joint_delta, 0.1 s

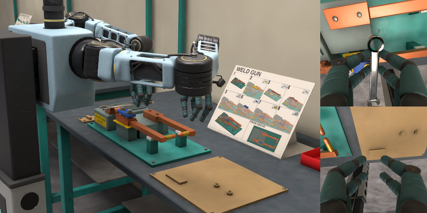R joints 83 73 -78 119 -81 101 -32, 374 -290 197, -17 4 -98, -20 -98 0, 25, tips 19 -21 131, 19 21 132, -19 20 131, -19 -20 131. L joints 101 31 -105 105 -82 78 -32, 432 71 153, -2 -2 -100, -26 -97 2, 11, tips 18 16 131, 19 -11 130, -19 -12 130, -19 15 131. Torso joints 767. Base. Camera -561 -1276 611, 60 75 -27, 78 -63 1

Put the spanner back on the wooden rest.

R500500500500499500500500t500500500i500500500m500500500r500500500 L520626476567493496769489t501483493i501526486m501526485r501472485 B500500500
